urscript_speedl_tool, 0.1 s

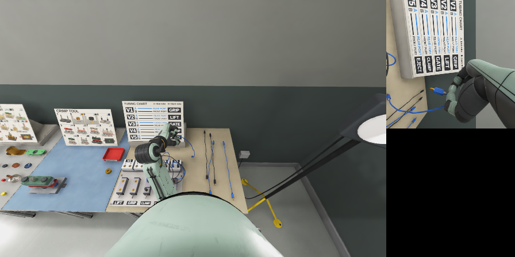R -80 574 434, 63 69 36, -41 -9 91, 0, tips 23 49 130, 25 64 131, 8 55 76, -13 52 68. Base. Head 0 49. Camera 903, 0 75 66, 100 0 0

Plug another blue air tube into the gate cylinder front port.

speedl(in_tool([0.139, -0.145, 0.020, 0.20, -0.04, 0.02]), a=5)
rq_move(255)
set_thumb([0.000, 0.000, 0.000])
set_index([0.000, 0.000, 0.000])
set_middle([0.000, 0.000, 0.000])
set_ring([0.000, 0.000, 0.000])
set_base([0.000, 0.000, 0.00])
set_head([0.00, 0.00])
